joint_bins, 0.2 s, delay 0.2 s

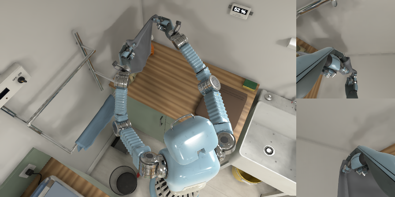R joints 88 29 -35 43 44 -34 129, 844 -62 1451, 51 84 20, 83 -41 -38, 0, tips 14 79 126, 19 92 128, 6 91 127, -9 64 58, -22 62 51. L joints 57 27 3 100 36 -65 130, 678 110 1456, 40 -83 39, -87 -22 43, 0, tips 15 -81 126, 25 -91 127, 6 -93 128, -10 -64 58, -22 -62 51. Torso joints 517. Camera -141 201 2327, 47 -8 -88, -25 -97 -4

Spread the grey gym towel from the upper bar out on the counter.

127 129 128 131 126 127 131 0 128 128 128 128 128 128 128 128 128 128 128 128 128 128 128 128 128 128 129 128 127 128 0 128 128 128 128 128 128 128 128 128 128 128 128 128 128 128 128
